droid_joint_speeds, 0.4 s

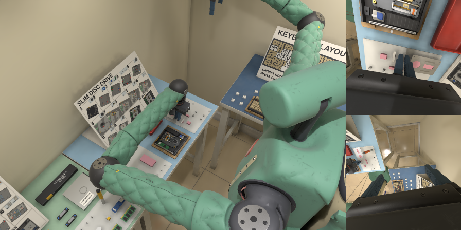R joints -27 88 54 105 95 -116 14, 543 -718 1225, 0 0 -100, 0 -100 0, 110. L joints 73 1 -92 101 -108 90 3, 542 -293 838, 0 0 -100, 99 -12 0, 5. Torso joints 670. Camera 174 535 1978, 27 -57 -78, -90 -44 0

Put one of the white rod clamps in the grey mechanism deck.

[0.00, 0.00, 0.00, 0.00, 0.00, 0.00, 0.00, 0.00, 0.01, 0.26, 0.04, 0.23, 0.01, 0.03, -0.03, 0.94, -0.002]
